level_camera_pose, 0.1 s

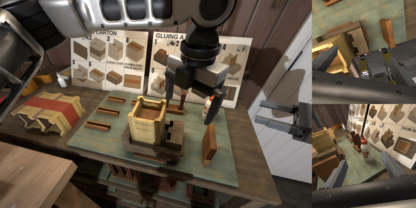R 321 286 284, -76 20 61, 62 0 78, 75. L 79 229 246, 0 100 0, 69 0 -72, 110. Base. Head 14 42. Camera 431, 0 67 74, 100 0 0
R580571321424520561562500578075 L520557312500600500569500428110 B500500500 E500500

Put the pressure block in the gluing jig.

L523558310500600500556500417110
